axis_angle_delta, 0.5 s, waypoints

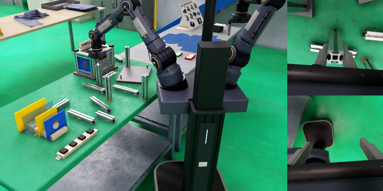R 333 -295 351, 0 0 -100, 0 -100 0, 110. L 337 594 137, 0 0 -100, -52 -86 0, 30. Base. Camera -1400 380 888, 87 -4 -49, -5 -100 0

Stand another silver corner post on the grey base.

right position: 0.0 0.0 0.0; rotation: 0.51 -0.86 0.04 0.1
left position: 0.4 -0.5 2.1; rotation: 0.79 -0.59 0.14 0.1; gripper: 2.0
base: 0.0 0.0 0.0
